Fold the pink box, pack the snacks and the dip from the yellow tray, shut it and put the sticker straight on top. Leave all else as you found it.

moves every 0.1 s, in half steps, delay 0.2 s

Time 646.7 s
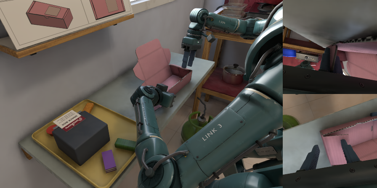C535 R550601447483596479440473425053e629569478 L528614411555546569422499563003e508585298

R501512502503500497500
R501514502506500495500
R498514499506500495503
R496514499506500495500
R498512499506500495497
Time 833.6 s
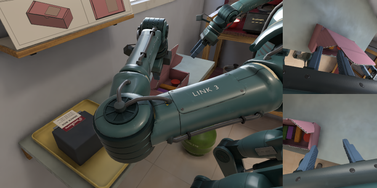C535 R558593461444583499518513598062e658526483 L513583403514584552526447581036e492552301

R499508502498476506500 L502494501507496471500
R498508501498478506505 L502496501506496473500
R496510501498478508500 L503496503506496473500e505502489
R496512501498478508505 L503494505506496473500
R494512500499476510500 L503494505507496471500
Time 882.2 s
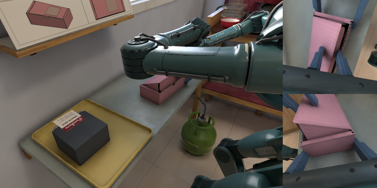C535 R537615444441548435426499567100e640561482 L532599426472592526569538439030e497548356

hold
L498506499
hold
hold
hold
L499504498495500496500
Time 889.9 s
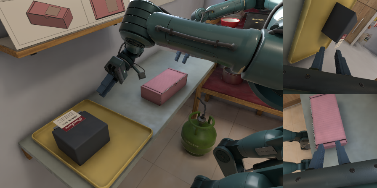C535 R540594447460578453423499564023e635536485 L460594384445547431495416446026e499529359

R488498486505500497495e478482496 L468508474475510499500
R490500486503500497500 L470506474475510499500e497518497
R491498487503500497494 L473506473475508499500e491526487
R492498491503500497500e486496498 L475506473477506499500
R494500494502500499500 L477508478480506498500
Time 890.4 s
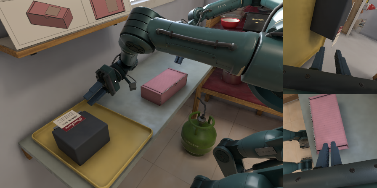C535 R537594443462582456423499564007e629532484 L450596377438531428489406469026e499534359

R495502496 L483506487485504500500e496520493
R497498495 L490504493490504499500
R499498498 L495502494
hold
hold
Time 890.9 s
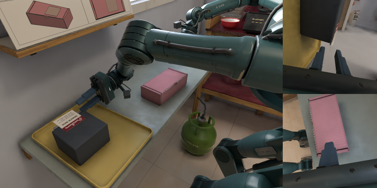C535 R536594441464583458423499564000e627532484 L445598373435520427487402485026e497539357

hold
L497500497499500502500
L494500492499500504500
L490502486497498503500
L486502483496498505500
L485502481496500505500e495512490
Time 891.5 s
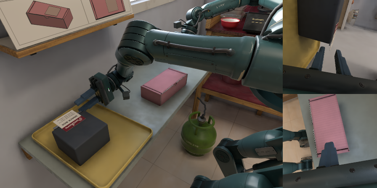C535 R535594441464583458423499564000e627532484 L445597372435519427487402486026e497539357

L487502481494500505500
L488502484494500506500e495518488
R500504500501500498500 L489504488491500508494
R500498500 L491500489491500508500e498520493
L493498489491500508500
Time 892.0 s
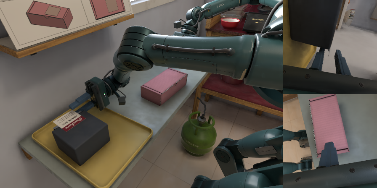C535 R535594441464583458423499564000e626531484 L441598367435512425493401490026e496543355

L495502490494500506500e500518494
L493500496494500505500
hold
hold
hold
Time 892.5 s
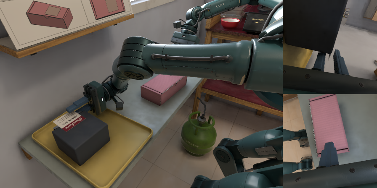C535 R535594441464583458423499564000e626531484 L439598365434504425498400497020e496547354

L499500498
L499502496500500500492
L499502498
L498500499
L498500499
hold
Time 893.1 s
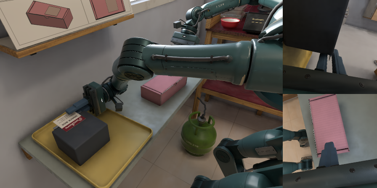C535 R535594441464583458423499564000e626531484 L439598364434503425499400498012e496548354

L501500498500500500488
L500500500
hold
hold
hold
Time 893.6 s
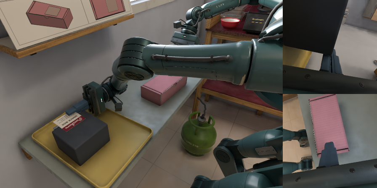C535 R536594441464583458423499564000e626531484 L438598364434502425499400498000e496547353

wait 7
L500502500502500501500
L500500500503500503500
L500498500505500506500
L500496500506500508500
L500492500508500509500
R500500500 L499490502508500509500
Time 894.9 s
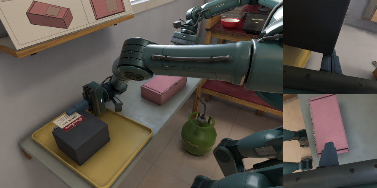C535 R535594441464583458423499564000e626531484 L438598364434502425502400496000e496547353

L499486502504500507500
L502498501500500500500
L502502501498500499500
hold
hold
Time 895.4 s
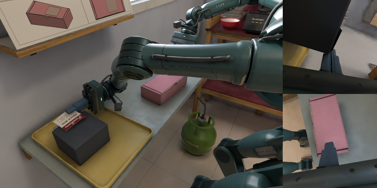C535 R536594441464583458423499564000e626531484 L439597364434503425506401491000e496547353

hold
hold
L500498500501502502500
L500496500500502500500
L500492500499500498500
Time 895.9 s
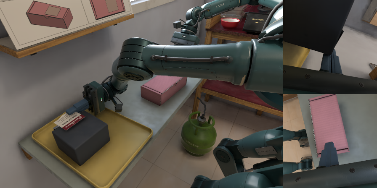C535 R535594441464583458423499564000e626531484 L439597364434502425506400492000e496547353

L500490500500500494500
L499486502500500494500
L501484502500502492500
L501484502499502491500
L501484502499502491500
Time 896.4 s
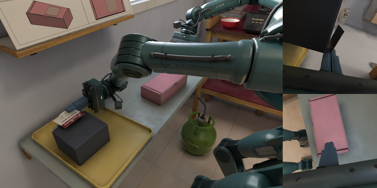C535 R535594441464583458423499564000e626531484 L439595364434504425503400492000e495545352

L501486502499504491500
L503488505500506492500
L504490507502508494500
L507488511504510495500
L510490516504514495500
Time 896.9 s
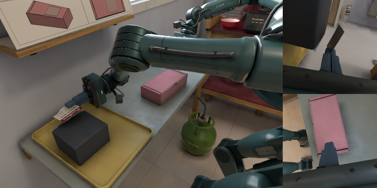C535 R535594441464583458423499564000e626531484 L439591365431509428494400493000e494539349

L513490521504518495500
L514492523504522495500
L515492526506524495500
L517492526506524494500
L517492526504524493500
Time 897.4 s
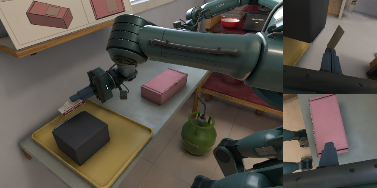C535 R535594441464583458423499564000e626531484 L442589370422514439489401491000e493533346

L517494526504524495500
L520498525504524495500
L520498523502526494500
L521500521502528494500
L525500522502528492500
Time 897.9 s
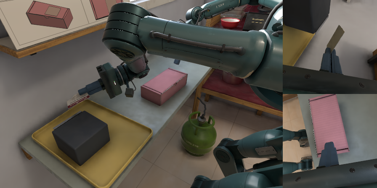C535 R535594441464583458423499564000e626531484 L447587377411522461481402490000e492528342

L527500523500530492500e495494469
L528498523500530492500e490506457
L529500521500532492500e491510455
L531500522502532492500e493508456
L531502522500532492500e494510458
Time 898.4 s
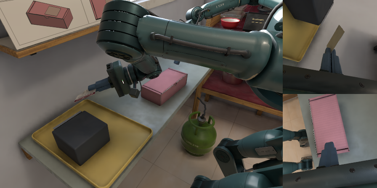C535 R535594441464583458423499564000e626531484 L454587383405529487472404496000e491525335

L532502524500532492500
L532502524500532492500e498506466
L534502525500532494500e497512461
L535502523499534496500
L535502523497536495500
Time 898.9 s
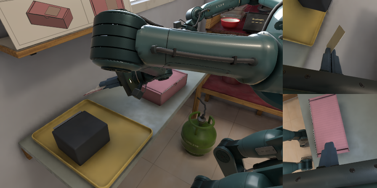C535 R535594441464583458423499564000e626531484 L463587389408536515465407505000e489527324

L537500524497536497500
L539500522497536497500
L539500522497536497500
L537500522499536496500
L537502522499536496500
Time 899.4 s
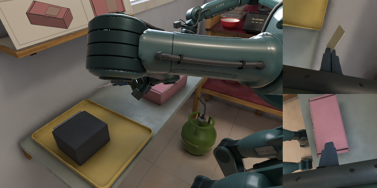C535 R535594441464583458423499564000e626531484 L473587396419539543465408519000e490526316

L537502522497536497500
L539502524497536497500
L539504524497536497500
L541502523497538497500
L541502523496538499500
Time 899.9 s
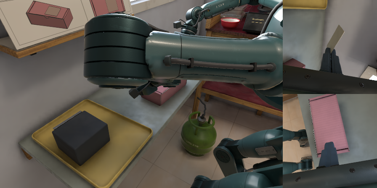C535 R535594441464583458423499564000e626531484 L483588402438543566471410531000e491525308

L541500523496538499500
L539500522498538499500
L539502522498538499500
L540502520498536499500e502490499
L540500520499536498500
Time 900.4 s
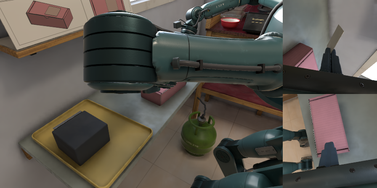C535 R535594441464583458423499564000e626531484 L494588408464545582483411542000e492523304

L542502519499536498500
L543502515498536499500
L544502513499538502500
L544502513500540500500
L542502513500538500500
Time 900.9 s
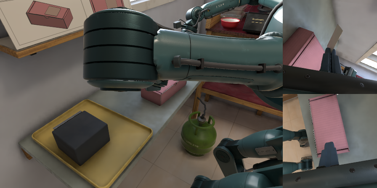C535 R535594441464583458423499564000e626531484 L505589413494547588498412547000e492522303

L540502514500536500500
L538504514500536500500
L536506513500534500500
L536504513500532500500e494542506
L533504514499530498500
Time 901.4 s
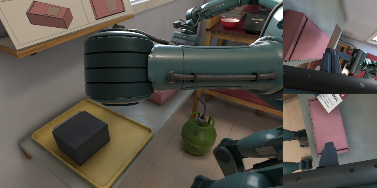C535 R535594441464583458423499564000e626531484 L516589416524547585514412545000e491528304

L529508515499530498500
Re500498500 L531508516499532498500e495550524
L531510516499530498500
L529510513499528498500e499544531
L526508512499526498500e500542529
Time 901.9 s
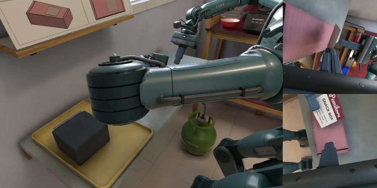C535 R535594441464583458423499564000e626531484 L525591420547548574525412541000e490539309

L522508509499522498500e502538528
L517508507498516499500
L511504505500510500500e502516515
hold
L499500502500502500500
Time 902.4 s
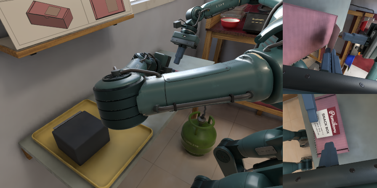C535 R535594441464583458423499564000e626530484 L531594423562548563531412536000e490549316

hold
hold
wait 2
L500502500498498499500
L501504502496498501500
L501504504
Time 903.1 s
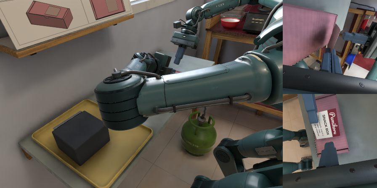C535 R535594441464583458423499564000e626530484 L531594423563548562532412536000e490550317

L500504506498498501500
L500504506496498501500
L501502504496498501500
L501502504498498501500
L501504504498498501500
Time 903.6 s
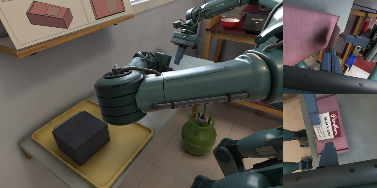C535 R535594441464583458423499564000e626530484 L531595424561550561532414539000e489549318

L501504502498500501500
hold
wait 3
R499502498 L498502499
R497504497 L498504499500498500500
R495506494
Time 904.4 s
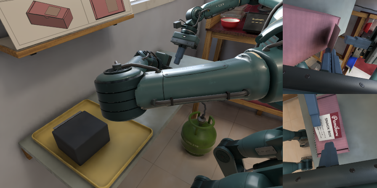C535 R535594441464583458423499564000e626530484 L531595425560552560532415541000e489548320

R494506494 L501506498
R494508494 L501506498
R492508493 L499506498
R492508493501500498500 L499506498
R494508492 L499508498
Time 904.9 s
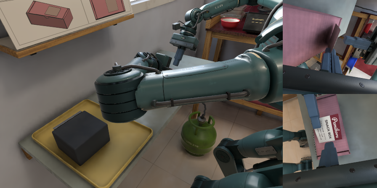C535 R534595440464583458423499564000e624531483 L531597425560552561532415541000e489549319

R495510490 L496510499
R493510488502500501500 L497508497
R491510489 L497506497
R491510489 L497506497
R491510489
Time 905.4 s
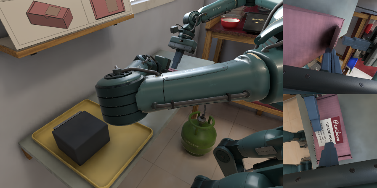C535 R532598437465584459423499564000e621531482 L530599424560552561532415541000e490550319

R491508489
R492506491
R494506494
R497504495
R499502498
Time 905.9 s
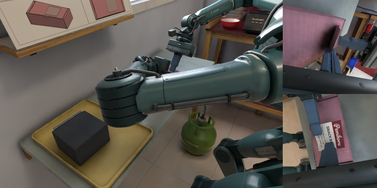C535 R530600434465584459423499564000e618532481 L530599424560552561532415541000e490550319

hold
hold
L500502500500498500500
hold
L502500499500496500500
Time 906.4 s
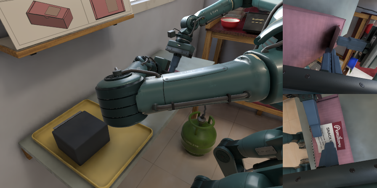C535 R529601434465584459423499564000e617533481 L530599424560552561532415541000e490550319

L502498499500494500500
hold
L500500500500496500500
hold
hold
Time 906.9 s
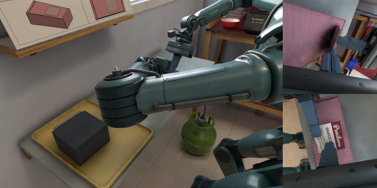C535 R529601434465584459423499564000e617533481 L530599424558552563530415543000e490550318

hold
hold
R499502498
R497504497
R497506497
R498506499
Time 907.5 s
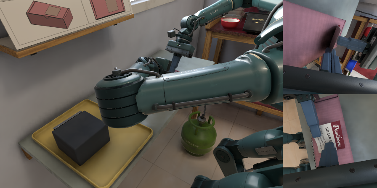C535 R529601434465584459423499564000e617533481 L530599424557552564530415543000e490550317

R498506499
R498506499
R500508500
R500508500
R500508500
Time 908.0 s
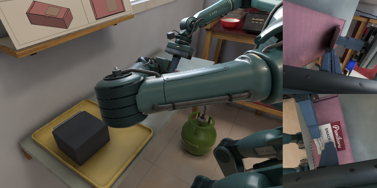C535 R529602433465584459423499564000e616533481 L530599424557552564530415543000e490550317

R500508500
R500500500
hold
hold
hold
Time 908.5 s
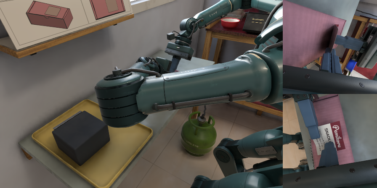C535 R529603433465584459423499564000e616534481 L531600424557552564530415543000e490550318

L500500500
hold
hold
L500500500500502500500
hold
